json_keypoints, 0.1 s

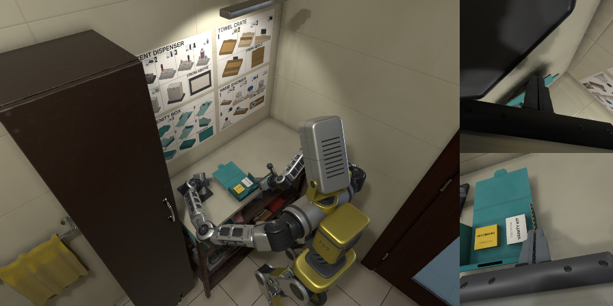R 456 -50 862, 80 10 -59, 11 -99 -2, 2. L 614 160 861, 32 -78 -54, 60 -27 75, 0. Base. Camera -257 662 2032, 58 -43 -69, -60 -80 0
{"right": {"points": [360.3, -62.1, 933.0, 455.0, -39.3, 862.1, 457.4, -61.1, 861.7]}, "left": {"points": [575.3, 253.4, 926.2, 619.8, 157.5, 868.6, 607.8, 162.9, 853.6]}, "base": [0.0, 0.0, 0.000]}

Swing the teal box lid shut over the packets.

{"right": {"points": [349.4, -64.2, 924.3, 451.1, -42.7, 863.5, 453.2, -62.6, 863.3]}, "left": {"points": [579.4, 240.4, 917.5, 624.2, 142.2, 863.7, 609.3, 148.9, 844.8]}}
